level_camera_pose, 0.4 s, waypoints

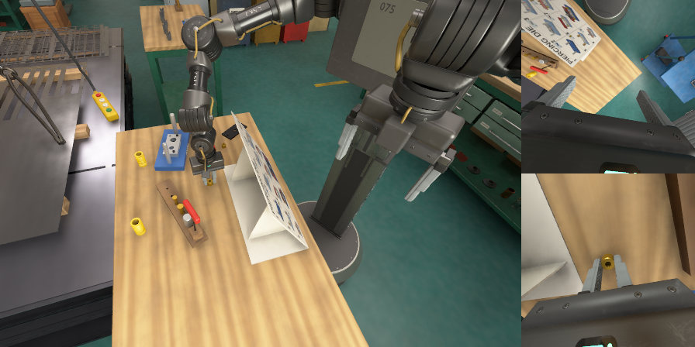R -143 763 616, 1 100 0, -94 1 -35, 22. L 200 293 270, 0 100 0, 75 0 -67, 110. Base. Camera 1635, 5 76 65, 100 -6 0
R464691404501600500406501465022 L550573317500600500575500433110 B500500500

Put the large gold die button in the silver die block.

R464689404500600500406500465000
